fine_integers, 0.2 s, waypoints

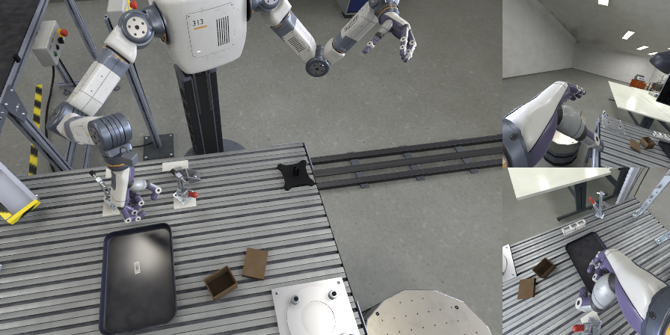R 564 -391 284, 28 48 -83, 36 -86 -37, 19, tips 17 22 106, 17 70 108, 6 43 74, -10 40 66, -21 39 59. L 502 387 450, 41 -78 -47, -89 -23 -39, 96, tips 15 12 123, 21 -106 124, 4 -106 125, -13 -107 122, -28 -104 102. Base. Camera 990 -350 1001, -48 29 -83, 49 87 2
56350,-39054,28444,-26121,-4075,-5038,1944,1661,2224,10642,1687,7008,10750,602,4328,7378,-967,4003,6574,-2133,3889,5894,50206,38710,45024,17553,-17087,13994,9600,1503,1197,12309,2111,-10564,12424,398,-10617,12530,-1256,-10691,12154,-2815,-10436,10222,0,0,0

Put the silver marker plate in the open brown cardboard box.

56210,-42317,23439,-27494,-2746,-4118,1779,1661,2324,10642,1683,6817,10792,601,4329,7504,-971,4086,6619,-2095,3891,6018,50241,38695,44985,17555,-17091,13989,9600,1501,1195,12310,2112,-10562,12425,398,-10616,12531,-1257,-10691,12154,-2815,-10435,10223,-9,-11,-1
